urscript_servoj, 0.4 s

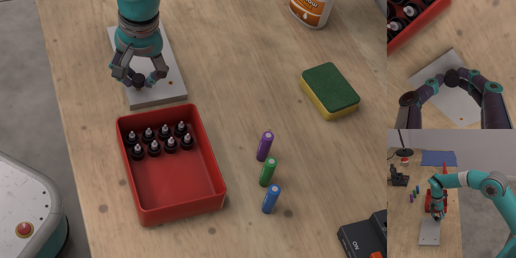R joints 76 37 80 -21 74 160, 171 -441 45, 0 -1 -100, -23 97 -1, 16, tips 0 -16 123, 10 14 123, -10 15 123. Torso joints 530. Camera -379 -769 832, 53 21 -82, 47 -88 8
servoj([1.3246, 0.6418, 1.3944, -0.3603, 1.2956, 2.7965])
rq_move(216)
set_thumb([0.000, -0.016, 0.123])
set_index([0.010, 0.014, 0.123])
set_middle([-0.010, 0.015, 0.123])
set_torso([0.530])

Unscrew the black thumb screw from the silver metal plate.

servoj([1.3240, 0.6404, 1.3964, -0.3641, 1.2991, 1.9179])
rq_move(254)
set_thumb([0.000, -0.008, 0.120])
set_index([0.010, 0.011, 0.122])
set_middle([-0.010, 0.010, 0.122])
